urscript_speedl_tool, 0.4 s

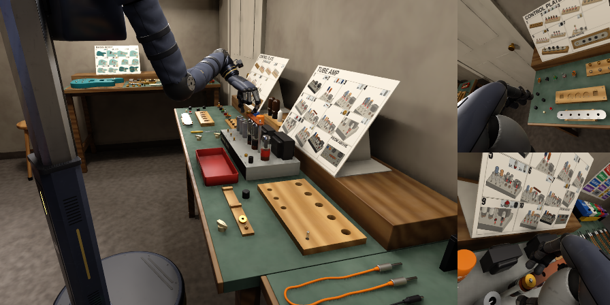R 77 272 1086, 9 99 -7, 80 -11 -59, 37, tips 16 18 125, 24 70 125, 6 70 125, -10 40 66, -22 39 59. L -354 -3 1447, 0 100 0, -72 0 -70, 96, tips 15 12 123, 21 -106 124, 4 -106 125, -13 -107 122, -28 -104 102. Base. Camera 450, 0 38 92, 100 0 0

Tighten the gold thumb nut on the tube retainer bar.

speedl(in_tool([0.000, 0.000, 0.000, 0.00, 0.00, 0.00]), a=5) # right
rq_move(172) # right
set_thumb([0.000, 0.005, 0.001]) # right
set_index([0.000, 0.000, 0.000]) # right
set_middle([0.000, 0.000, 0.000]) # right
set_ring([0.000, 0.000, 0.000]) # right
set_little([0.000, 0.000, 0.000]) # right
speedl(in_tool([0.000, 0.000, 0.000, 0.00, 0.00, 0.00]), a=5) # left
rq_move(0) # left
set_thumb([0.000, 0.000, 0.000]) # left
set_index([0.000, 0.000, 0.000]) # left
set_middle([0.000, 0.000, 0.000]) # left
set_ring([0.000, 0.000, 0.000]) # left
set_little([0.000, 0.000, 0.000]) # left
set_base([0.000, 0.000, 0.000])
